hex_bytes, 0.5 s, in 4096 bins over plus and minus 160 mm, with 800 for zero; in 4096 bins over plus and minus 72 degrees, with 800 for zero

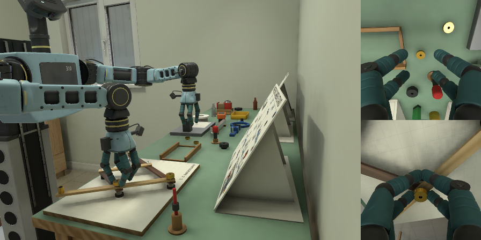R -170 282 651, 0 100 0, 83 0 -56, 0, tips 19 -4 130, 19 7 130, -19 16 131, -19 -17 130. L 31 234 1117, -1 100 0, 42 0 91, 36, tips 19 26 131, 19 -26 131, -19 -26 131, -19 26 131. Base. Camera 326, -1 20 98, 100 5 0

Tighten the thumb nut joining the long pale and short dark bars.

7F285580C7FC801A58FFF800800800800800800800800800800800800800800800800800800AE4800800800800800800800800800800800800800800800
